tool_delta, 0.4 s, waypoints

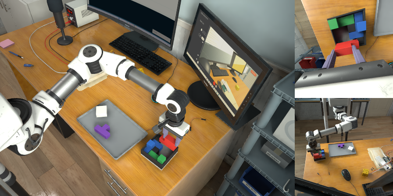R 111 821 550, 0 100 -1, -76 0 65, 49. Base. Camera 1661, 1 73 69, 100 -2 0

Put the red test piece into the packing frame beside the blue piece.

R500500511500500500487
